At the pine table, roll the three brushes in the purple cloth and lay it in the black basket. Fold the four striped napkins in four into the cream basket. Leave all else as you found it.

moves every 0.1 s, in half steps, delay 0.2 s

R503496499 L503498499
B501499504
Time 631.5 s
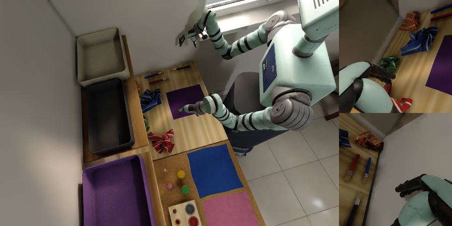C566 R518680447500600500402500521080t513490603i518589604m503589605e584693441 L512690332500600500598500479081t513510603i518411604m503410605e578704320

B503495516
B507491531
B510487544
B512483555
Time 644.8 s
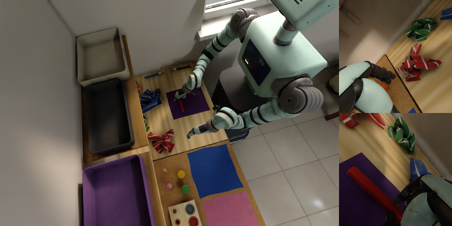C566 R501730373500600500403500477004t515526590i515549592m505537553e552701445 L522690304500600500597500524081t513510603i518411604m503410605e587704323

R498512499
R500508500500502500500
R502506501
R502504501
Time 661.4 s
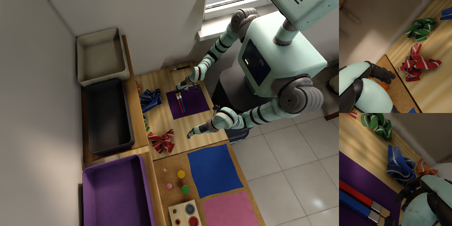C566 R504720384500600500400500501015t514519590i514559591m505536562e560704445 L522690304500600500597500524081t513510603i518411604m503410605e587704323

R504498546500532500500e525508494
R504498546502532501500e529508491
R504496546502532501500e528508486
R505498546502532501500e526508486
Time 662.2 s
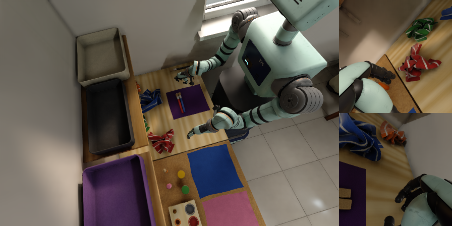C566 R505719404500600500412500547015t514519590i514559591m505536562e573708440 L522690304500600500597500524081t513510603i518411604m503410605e586704323

R504498546500532500500
R503498547500532500500e511500487
R503496547502530501500e506500489
R504498546502530501500e505500485
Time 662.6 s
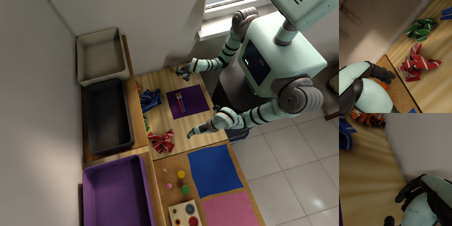C566 R505719414500600499426500567015t514519590i514559591m505536562e577709436 L522690304500600500597500524081t513510603i518411604m503410605e586704323

R504498546502532501500e504500482
R503496547502532501500
R503496547500532500500
R503496547500532500500
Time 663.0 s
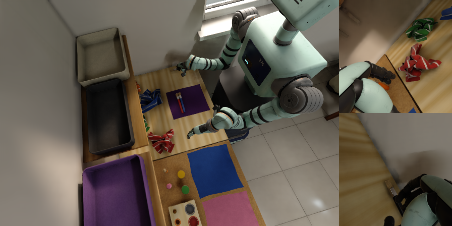C566 R505719425500600500444500583015t514519590i514559591m505536562e579709433 L522690304500600500597500524081t513510603i518411604m503410605e587704323

R504496546502532501500e489500494
R503510547502530501500e492500510
R501532553502528501500e501500517
R502532543502520501500
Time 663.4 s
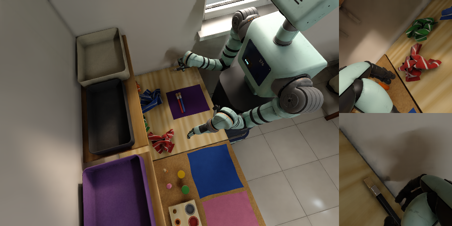C566 R506719435500600500466500594015t514519590i514559591m505536562e578709430 L522690304500600500597500524081t513510603i518411604m503410605e587704323

R503514522500510500500
R503500505500502500500
hold
hold
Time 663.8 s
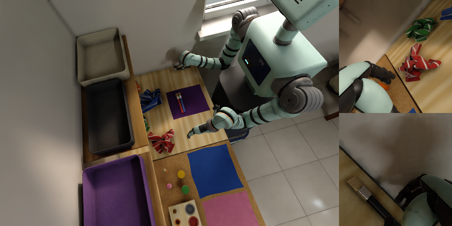C566 R506725443500600500478500598015t514519590i514559591m505536562e579709432 L522690305500600500597500524081t513510603i518411604m503410605e587704323

hold
R501510504
R499524510
R498528512
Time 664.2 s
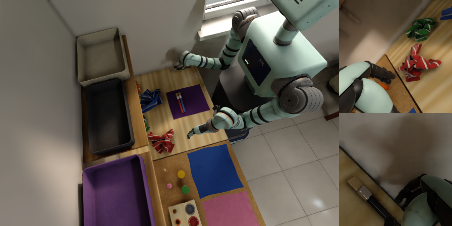C566 R505725442500600500478500598015t514519590i514559591m505536562e579709433 L522690304500600500597500524081t513510603i518411604m503410605e587704322

R498526512500502500500
R498522506
R499514502
R502512501
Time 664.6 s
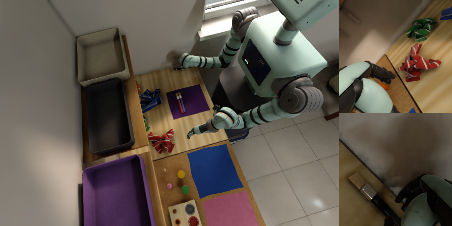C566 R505732445500600500479500598015t514519590i514559591m505536562e580709437 L522690305500600500597500524081t513510603i518411604m503410605e587704323

R502514501
R502514501
R503512499
R503506499
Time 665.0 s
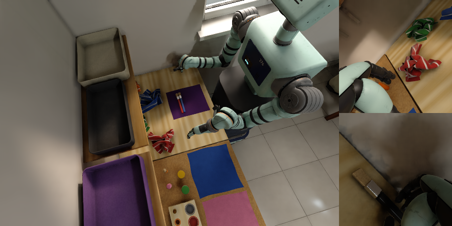C566 R504735445500600501479500598015t514519590i514559591m505536562e580709439 L522690304500600500597500524081t513510603i518411604m503410605e587704323

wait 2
Rt500503500i500497500
Rt500505500i500495500
hold
Rt501503500i501495500
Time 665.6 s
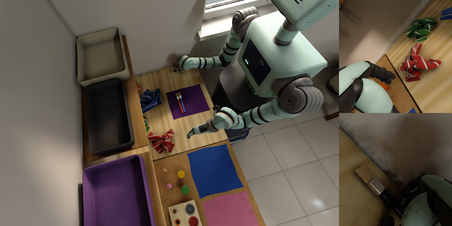C566 R505737445500600500479500598015t514520590i514558591m505536562e581709439 L522690304500600500597500524081t513510603i518411604m503410605e587704322

Rt501502500i501495500
Ri501495500
Rt500502500i500495500
Rt500503500i500495500
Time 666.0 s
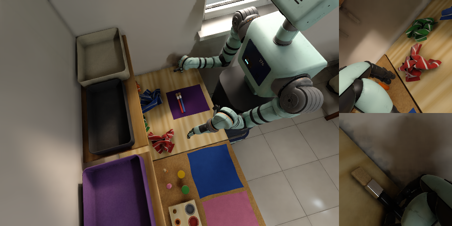C566 R504737445500600500479500598007t515524590i515552592m505536562e581709439 L522690304500600500597500524081t513510603i518411604m503410605e587704322

Rt500499500i500499500
Rt500502498i501498498m500500499
Rt500503498i501497498m500500497
Rt500505498i500496498
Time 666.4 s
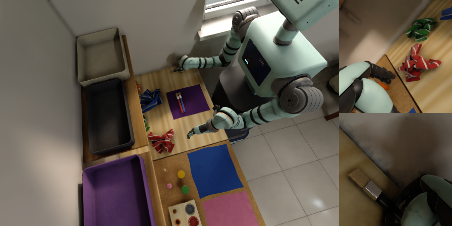C566 R504737445500600500479500598005t515525591i515549592m505536562e581709439 L522690304500600500597500524081t513510603i518411604m503410605e587704322

Rm500500497
Rm500500497
Ri501496498
Rm500500497
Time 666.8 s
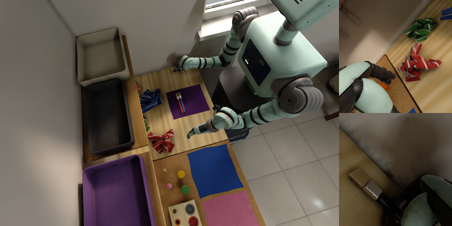C566 R504737445500600500479500598004t515526590i515549592m505536559e581709439 L522690304500600500597500524081t513510603i518411604m503410605e587704322

hold
R502496501
R500490500m500501498e496500505
R501482498
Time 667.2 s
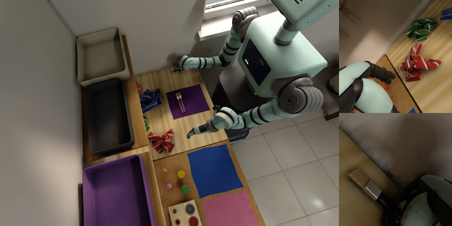C566 R504737445500600500479500598004t515526590i516549592m505537556e581709439 L522690304500600500597500524081t513510603i518411604m503410605e587704323

R503478499
R503478499
R503480499
R501478496500498500500
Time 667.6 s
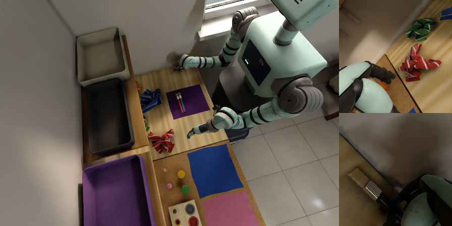C566 R504734445500600500479500598004t515526590i516549592m505538554e580709439 L522690304500600500597500524081t513510603i518411604m503410605e587704323

R501466484500488500500
R501456473500480500500
R500450468500476500500
R501452465500474500500e491500497
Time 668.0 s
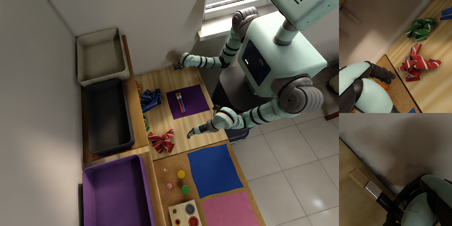C566 R504728442500600500473500596004t515526590i516549592m505538554e580709436 L522690304500600500597500524081t513510603i518411604m503410605e587704323

R504472457500470500500
R505492449500468500500
R505498447500468500500
R505498449500466500500
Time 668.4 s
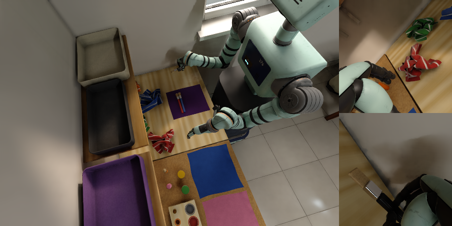C566 R505720435500600500455500589004t515526590i516549592m505538554e579709436 L522690304500600500597500524081t513510603i518411604m503410605e586704323

R505498447498466499500
R505498447498466499500e492498523
R505498447498466499500
R505498449500466500500
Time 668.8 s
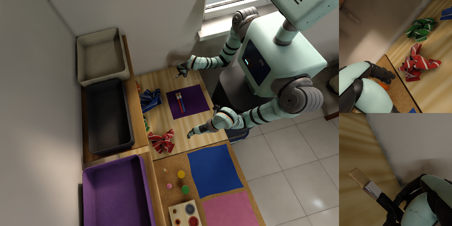C566 R506721422500600501432500573004t515526590i516549592m505538554e579709439 L522690304500600500597500524081t513510603i518411604m503410605e586704323

R503498446499468502500
R505500447498468499500
R505500449498466499500e476494521
R505498449498466499500e470492521
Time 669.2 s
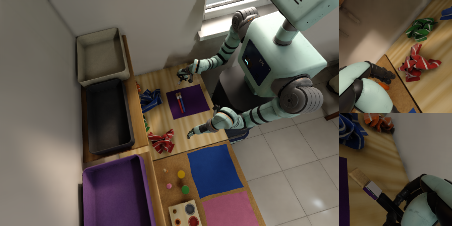C566 R507721410499600501415499553004t515526590i516549592m505538554e577709443 L522690304500600500597500524081t513510603i518411604m503410605e586704323

R505498449498466499500
R505498447498466499500
R505498447498466499500
R505498449498466499500
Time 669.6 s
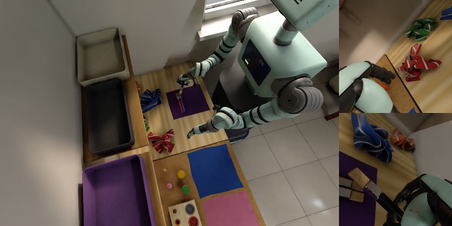C566 R508721398500600501404499530004t515526590i516549592m505538554e571707446 L522690304500600500597500524081t513510603i518411604m503410605e586704323

R505498449498466499500e463488511
R505500449498466499500e459486509
R502514450500468500500e460484512
R502530452498470499500e461482514
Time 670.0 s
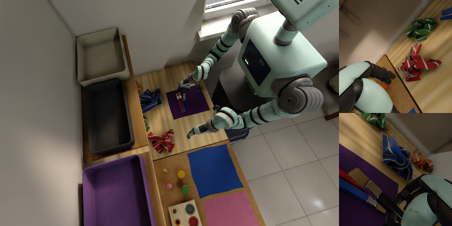C566 R509722387500600501400500504004t515526590i516549592m505538554e564705448 L522690304500600500597500524081t513510603i518411604m503410605e586704323

R501536454498472499500t501503500e462482512
R499534460498474499500e466484507
R498522474497482501500
R499512491
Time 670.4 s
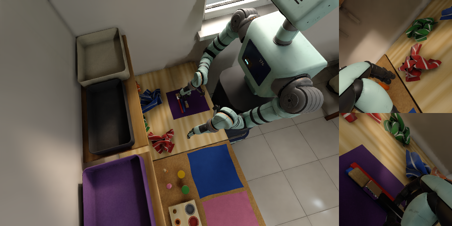C566 R509729377500600501402500481004t515526590i516549592m505538554e556702449 L522690304500600500597500524081t513510603i518411604m503410605e587704322

R502508501498500499500
R501508503
R500508500
R500508500
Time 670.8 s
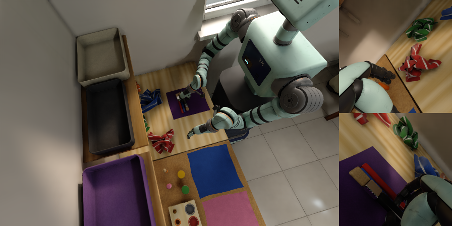C566 R509732374500600500403500476004t515526591i516549592m505538554e554700450 L522690304500600500597500524081t513510603i518411604m503410605e587704322

hold
hold
hold
Rt500502499i500498499
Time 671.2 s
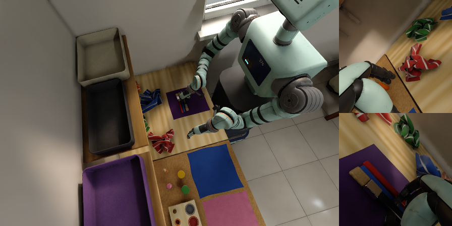C566 R509734374500600500403500476004t515526591i516549592m505538554e554700450 L522690304500600500597500524081t513510603i518411604m503410605e587704322

Rt500500499i500499500
Rt500499500i500501500
Rt500498500i500502500
Rt500497500i500503499
Rt500496501i500503500
Rt499494501i499508500m500499503
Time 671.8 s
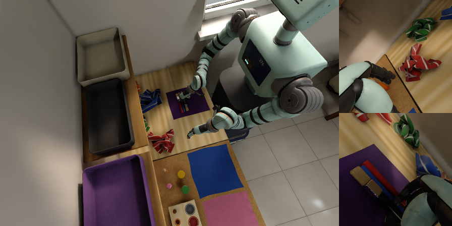C566 R509734375500600500403500476006t515525591i515550592m505538554e554700450 L522690304500600500597500524081t513510603i518411604m503410605e587704322

Rt499497500m500500505
Rm500499506
Rm500500505
hold
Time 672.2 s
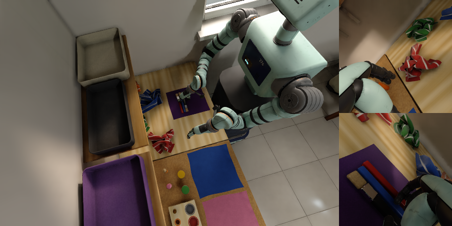C566 R509734375500600500403500476015t514519591i515557592m505537557e554700450 L522690304500600500597500524081t513510603i518411604m503410605e587704322

Rm500500502
hold
hold
R502484501
R502472501
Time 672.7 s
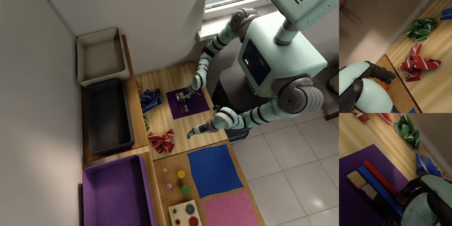C566 R509734375500600500403500476015t514519591i514559592m505536562e554700450 L522690304500600500597500524081t513510603i518411604m503410605e587704322

R503468499
R499466502500498500500
R485464518500492500500
R467462535500486500500e465472541
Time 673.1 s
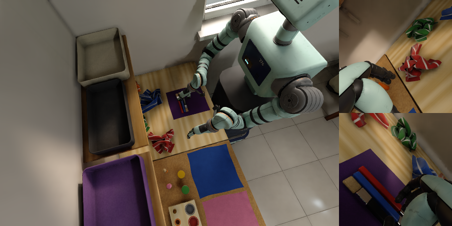C566 R509729375500600500403500476015t514519591i514559592m505536562e554701450 L522690304500600500597500524081t513510603i518411604m503410605e587704322

R459460541500482500500
R461464540500482500500
R501498503498500499500
hold
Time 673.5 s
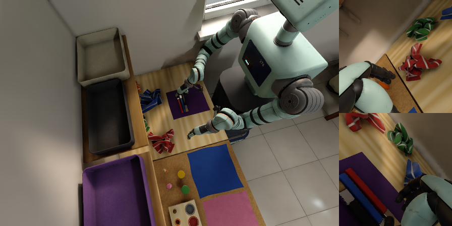C566 R505723378500600500404500470015t514519591i514559592m505536562e550698454 L522690304500600500597500524081t513510603i518411604m503410605e587704323

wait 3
Ri500501501m500500501
Rt500496506i499507508m500500509
Rt500486512i500518513m499507525
Rt501477513i502523512m498531539
Rt501475507i504523504m498550533
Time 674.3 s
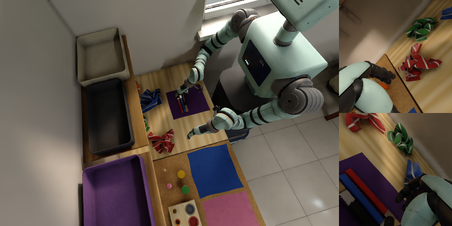C566 R505724378500600499404500470017t514519592i514560594m505536564e550698454 L522690304500600500597500524081t513510603i518411604m503410605e587704323

Rt499482501i503512500m499546519
Rt498491499i502506499
Rt498496499m500512500
hold
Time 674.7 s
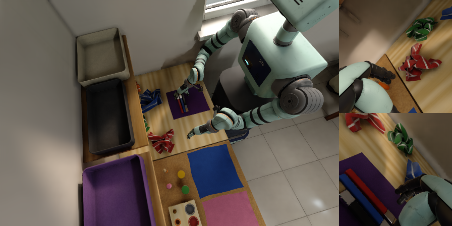C566 R505724378500600499404500470076t515493604i517587605m503578605e550698454 L522690304500600500597500524081t513510603i518411604m503410605e587704323

hold
hold
R498498506t500502501i500499500m500499500 L499498508m500501500
R488496511500496500500t500511502i500494501m500494500 L483508530500504500500t500494501i500506501m500506500e508504469
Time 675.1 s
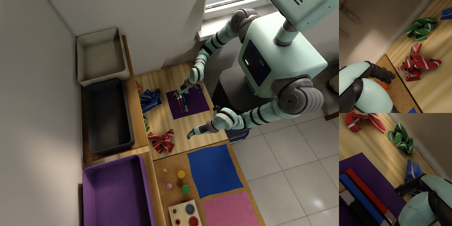C566 R505724378500600499404500470080t513490603i517588605m503590605e550698454 L522690304500600500597500524081t513510603i518411604m503410605e587704323

R475492517500492500500t500516501i500489500m500488500 L467520552500508500500t500489501i500511501m500512500e512506441
R501498504500500500500t500512501m500488500 L509490492500498500500t500488501i500512501m500512500e496498513
Rt500509500m500488500 Lt500488500i500511500m500512500
Ri501494499m500488500 Lt500489500i500511500m500512500
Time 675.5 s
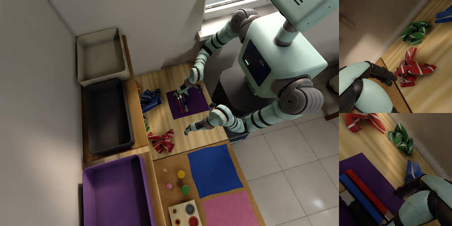C566 R505724378501600499405500470068t512499605i517578607m503582605e550698454 L519692309500600500598500522072t513503605i518419606m503418605e588704317

Rt500501498i501489500m500488500 Lt500488500i500511500m500512500
Rt500505499i500487500m500488500 Lt500487500i500511500m500512500
R501498504t500509500i500489500m500495500 Lt500498500i500501500m500501500
Rt500510500i500495500m500494500e511508491 Lt500496500i500502500m500501500
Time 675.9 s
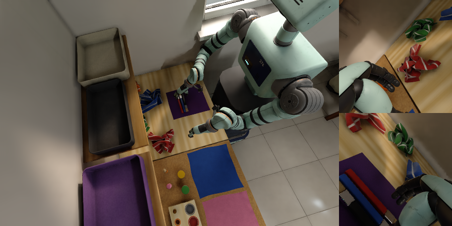C566 R505724378501600499405500470049t512506605i518569605m503568606e550698454 L521690305500600501597500524045t513490605i518432606m504433605e587704322

Rt500502500i500499500m500499500e519514487 Lt500497499i500503499m500501499
Rt500502499i500497499m500496499
Rt500502499i500496499m500497499
Ri500496500 Lt500498500m500502500
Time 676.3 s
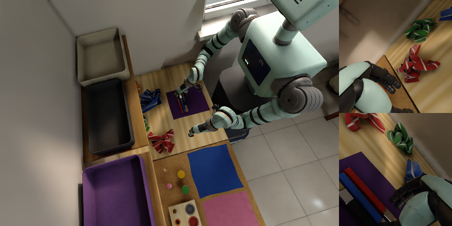C566 R505724379501600499405500470035t512514605i518561605m503562605e552699453 L521690306500600500597500524035t513484604i518437605m504436605e587704322

Li500501500
Rt500502500
Rt501505500i500497500m500498500 Lt500493499i500505500m500503500
Rt500502500i500502500m500501500 Lt500500501i500501501m500502501 B500502500
Ri500503500 Lt500494499i500503500m500501500 B500512500
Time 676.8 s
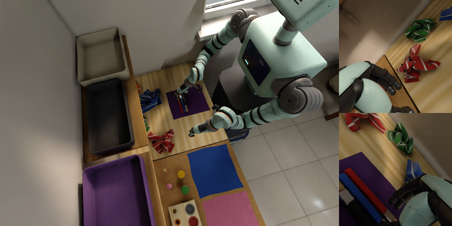C566 R505724378501600499405500470029t512516604i518557605m503559605e552700452 L521690305500600500597500524031t513482604i518439605m504438605e587704322

Lt500503501i500499501 B500525500
L506500487i500499500 B500533500
Li500499500 B500530500
Rt500501500 Lm500500501 B500518500
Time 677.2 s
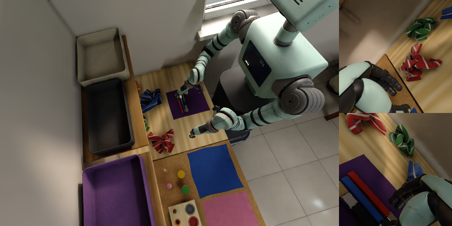C566 R506724375501600498405500470028t513518604i518559605m503560605e554700447 L522690302500600500597500524024t513478604i518442605m504440605e588704317

hold
hold
hold
hold
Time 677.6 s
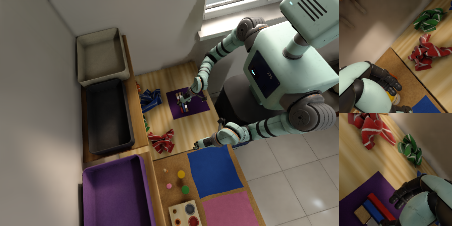C566 R509723363500600500405500470028t513519604i518560605m503560605e556699439 L525691290500600501597500524028t513481605i518441605m504440605e590704309

hold
hold
hold
hold
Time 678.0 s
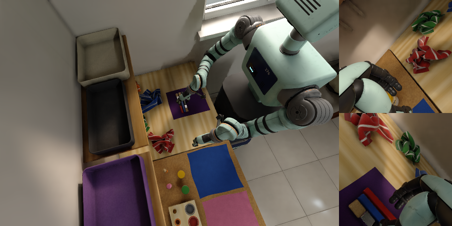C566 R508724366501600499405500470028t513519604i518560605m503560605e556700439 L525690293500600500597500524028t513481605i518441605m504440606e590704309

R490496516500498500500 L486508529500504500500e508504471
R480494523 L472520552500508500500e513506443
R475494525500496500500 L468526557500510500500e507500435
R475494525 L469526555502510501500e499494434
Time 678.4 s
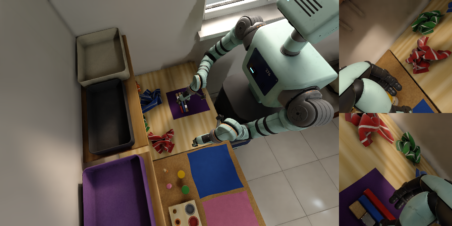C566 R507724366501600499405500470028t513519604i518560605m503560605e555699440 L523691294500600500597500523028t513481605i518441605m504440606e591704306

R476494526499496502500 L470526557502510501500e490488437
R476494526 L469524559501510503500e479482442
R476494526500498500500 L467524559501510503500e475480456
R478494526500496500500 L467524559502510501500e470478471
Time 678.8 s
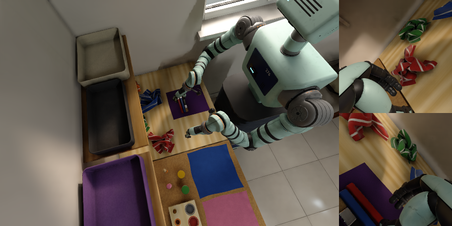C566 R501723372500600499406500467028t513519604i518560605m503560605e553696446 L516698307501600500599499516028t513481605i518441605m504440606e590703293

R478494526 L467524559502510501500e466478482
R476494526502498501500 L467524559502510501500e465480492
R502496501500500500500 L514488484500498500500e509506503
Le527514503
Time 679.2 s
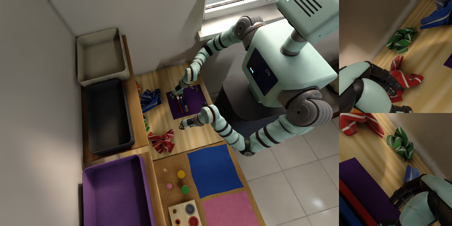C566 R497722376501600499406500465028t513519604i518560605m503560605e551693450 L508704320500600499600500509028t513481605i518441605m504440606e584699286

hold
hold
hold
R502496501e504504495
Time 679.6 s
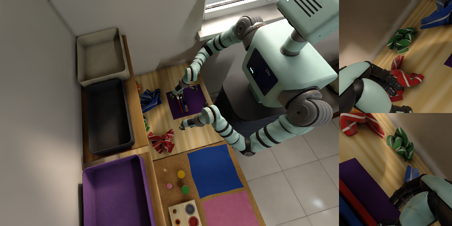C566 R497722376501600499406500465028t513519604i518560605m503560605e551693450 L510702317500600500600500510028t513481605i518441605m504440606e585700287

Re510510491
Re513514487
hold
hold
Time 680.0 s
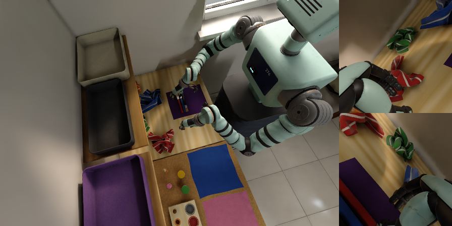C566 R497722376501600499406500465028t513519604i518560605m503560605e552694449 L510702318500600499600500510028t513481605i518441605m504440606e585699287

hold
hold
hold
Re506506494
Re523522476
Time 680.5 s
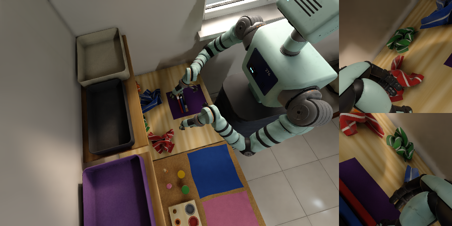C566 R497722376501600499406500465028t513519604i518560605m503560605e553695448 L510703318500600499600500510028t513481605i518441605m504440606e585699287

Re539534460
Re544536452
Re533526458
hold
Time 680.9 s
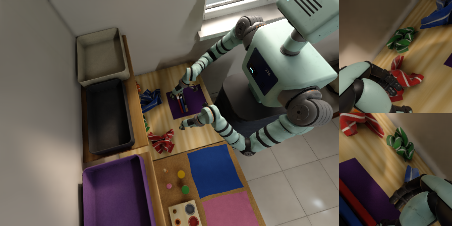C566 R497722376501600498406500465028t513519604i518560605m503560605e558699443 L510703318500600499600500510028t513481605i518441605m504440606e585699287

hold
hold
R489498513500504500500 L487512525500506500500
R477498524502506501500 L473526548500512500500
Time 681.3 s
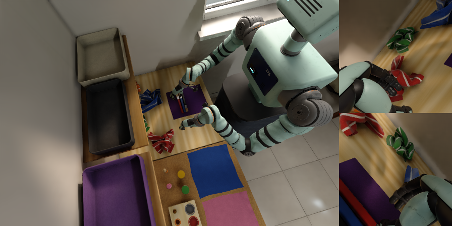C566 R497722376501600499406500465028t513519604i518560605m503560605e563703438 L510703318500600499600500510028t513481605i518441605m504440606e585699287

R471500528501506503500 L468530557501516503500
R471500528499508502500 L467530559501516503500e467480491
R471498528501508503500 L468530557502516501500e460472487
R472498526501506503500 L467532554502516501500e464476500
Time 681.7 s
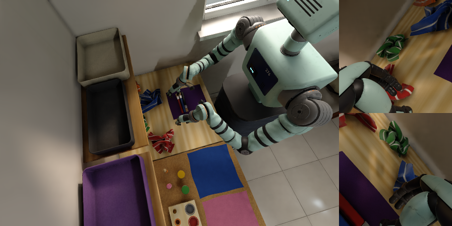C566 R492723381500600499405500469028t513519604i518560605m503560605e561702440 L504709328500600499600500501028t513481605i518441605m504440606e582698288

R475502523500506500500 L469536553501516503500e470482513
R476508521500506500500 L473544554501516503500e468480508
R476510521 L475548555502516501500e463474504
R479510518500504500500 L475544549502516501500e468478514
